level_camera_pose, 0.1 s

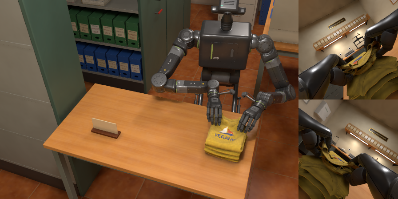R 298 1172 1208, -4 72 -70, -9 -70 -71, 5, tips 17 39 123, 22 60 126, 4 59 126, -13 53 122, -28 54 109. L 406 1173 1162, -48 72 -51, 44 70 57, 4, tips 16 -37 125, 22 -56 127, 5 -55 127, -13 -48 122, -27 -49 110. Base. Camera 1260, -3 64 77, 100 5 0
R575793552496572430491430429005t500500500i500500500m500500500r500500500l500500500 L602793540452572449544570557004t500500500i500500500m500500500r500500500l500500500 B500500500

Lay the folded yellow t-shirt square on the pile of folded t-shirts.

R575793552496572431491431428000t501518493i499485495m500493497r500499500 L602794541452572450544570557000t501477490i498516494m500510495r500501500l500499500
